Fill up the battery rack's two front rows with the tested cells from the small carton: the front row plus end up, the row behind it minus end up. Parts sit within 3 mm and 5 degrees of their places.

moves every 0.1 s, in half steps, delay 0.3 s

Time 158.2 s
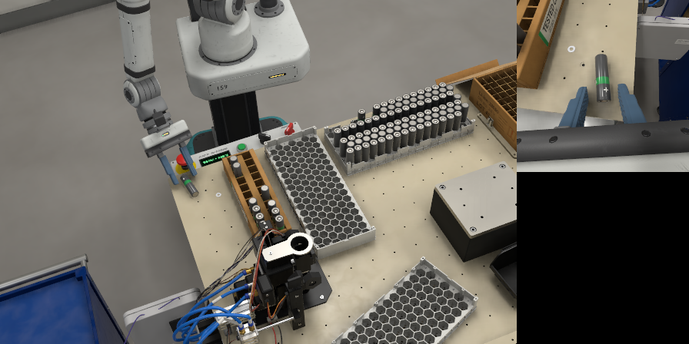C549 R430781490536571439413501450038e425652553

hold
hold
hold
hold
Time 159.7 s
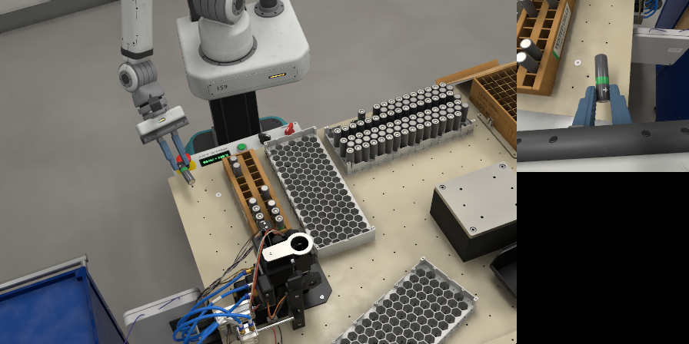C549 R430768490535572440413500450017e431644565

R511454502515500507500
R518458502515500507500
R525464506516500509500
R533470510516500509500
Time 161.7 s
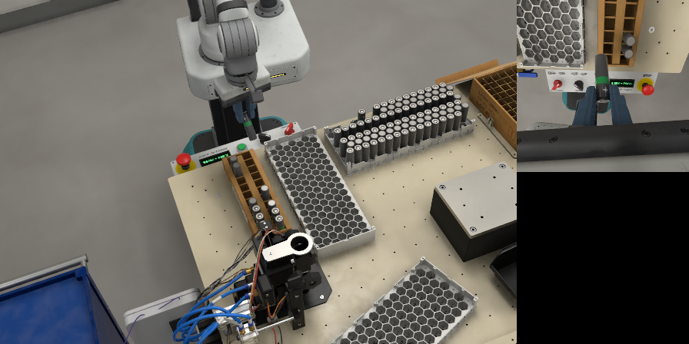C549 R473745502492599515410499457017e461640571

R571502522532506512500
R576502522532506512500
R581502525532506512500
R586500527531506510500
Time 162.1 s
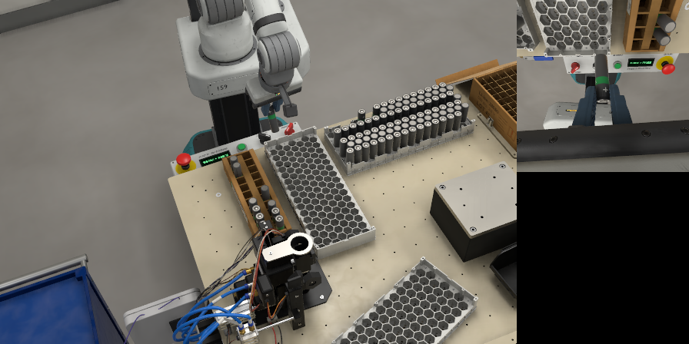C549 R485745507485593534408499461017e468644563

R590500528529506509500
R591500530524504508500
R586506527517502507500
R578512522510502503500
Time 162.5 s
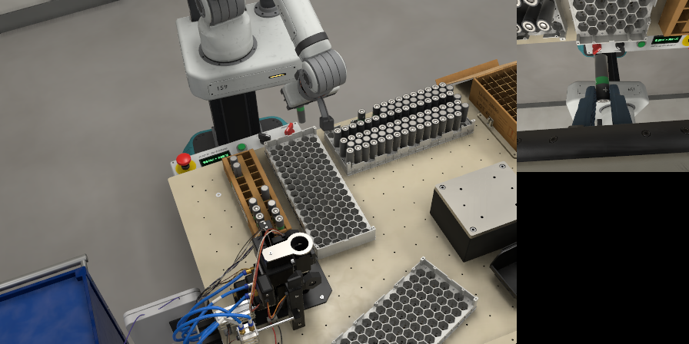C549 R505745513478579557406499465017e482655550

R563526516504502501500
R549540513
R526550508
R508550504
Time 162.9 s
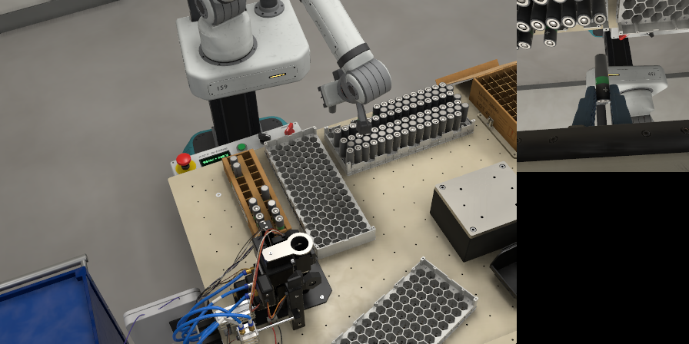C549 R523747518475571566406499466017e493662547

R500546500
R502538499
R500528500
R497522499
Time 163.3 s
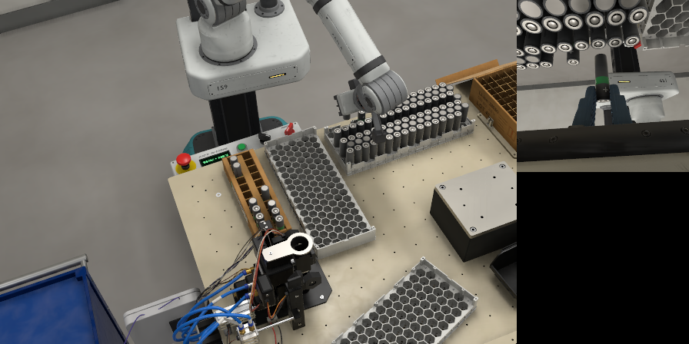C549 R528758519476571566406499466017e497667544

R497514499
R500510500
hold
hold
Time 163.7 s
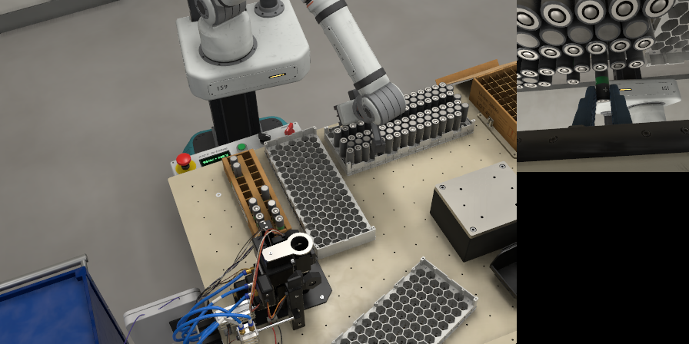C549 R528764519476571566406499466017e498669542

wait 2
R498500501
R498502501
R500502500
R503502501
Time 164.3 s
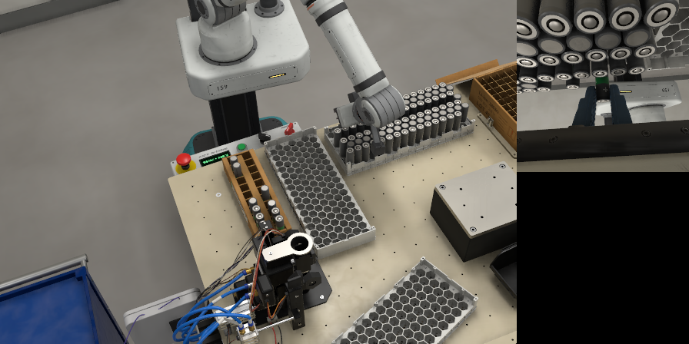C549 R528765519476571566406499466017e498669542

R501502502
hold
hold
hold
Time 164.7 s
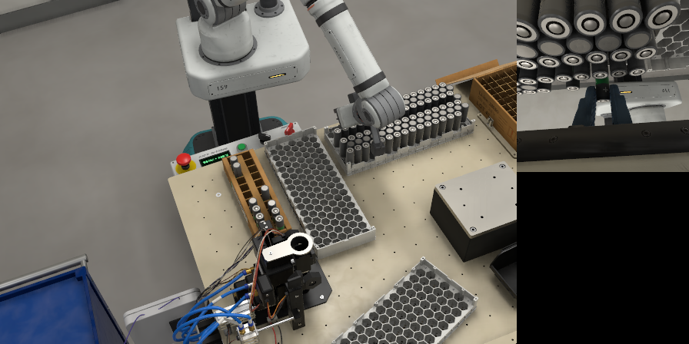C549 R528765519476571566406499466017e498669542

R502500499
hold
R502502499
R500504500
R500504500
R500504500
